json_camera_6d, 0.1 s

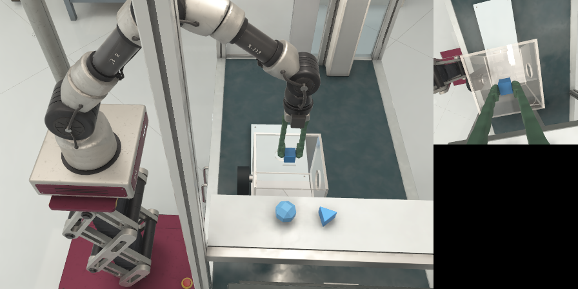R 195 18 1124, 3 66 75, 100 2 -6, 28. Camera 1232, -3 -61 -79
{"arm": {"position": [0.195, 0.018, 1.124], "rotation": [0.055, -0.751, 0.658, 0.998, 0.023, -0.057], "gripper": 0.028}}

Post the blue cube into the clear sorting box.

{"arm": {"position": [0.195, 0.022, 1.128], "rotation": [0.055, -0.751, 0.658, 0.998, 0.023, -0.058], "gripper": 0.015}}
